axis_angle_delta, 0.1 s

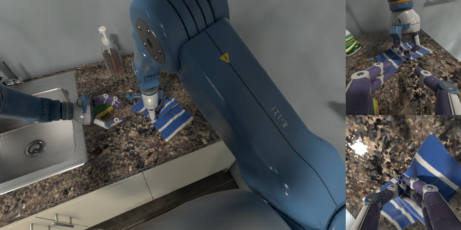R 561 -120 25, 0 -1 -100, 96 -29 0, 0, tips 0 -8 146, 12 4 147, -12 5 148. L 584 2 82, -4 -90 -44, -97 14 -18, 45, tips 0 32 145, 12 -30 147, -12 -31 146. Camera 147 -28 631, 52 -22 -82, -38 -92 1

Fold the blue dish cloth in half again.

right position: -0.4 0.0 0.0; rotation: 0.03 -0.02 1.00 7.3; thumb: 0.0 3.0 -1.9; index: 0.0 -2.3 -1.3; middle: 0.0 -2.5 -1.5
left position: 0.0 0.0 0.0; gripper: 4.5; thumb: 0.0 0.0 0.0; index: 0.0 0.0 0.0; middle: 0.0 -0.1 0.0
